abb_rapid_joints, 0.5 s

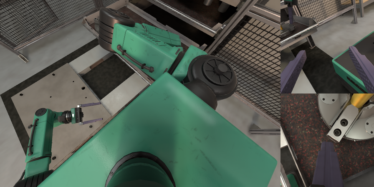R joints 94 -13 122 123 -48 -62 83, 280 -419 77, 37 -20 -91, -48 -88 0, 0. L joints 25 31 -38 71 118 -98 65, 322 62 80, -50 -85 -18, -82 53 -20, 80. Torso joints 438. Camera 76 -36 628, 27 -25 -93, -69 -72 -1
T_ROB_R: MoveAbsJ [93.6,-12.9,121.8,122.7,-48.1,-62.2,83.0], vmax, fine, tool0;
T_ROB_R: g_MoveTo 0.0;
T_ROB_L: MoveAbsJ [25.5,31.5,-38.3,71.0,118.1,-98.5,65.1], vmax, fine, tool0;
T_ROB_L: g_MoveTo 80.0;
Set_torso [437.9];

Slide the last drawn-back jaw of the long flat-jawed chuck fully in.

T_ROB_R: MoveAbsJ [91.3,-9.1,121.0,115.6,-49.6,-60.7,85.6], vmax, fine, tool0;
T_ROB_L: MoveAbsJ [25.5,31.4,-38.3,71.1,118.1,-98.4,65.2], vmax, fine, tool0;
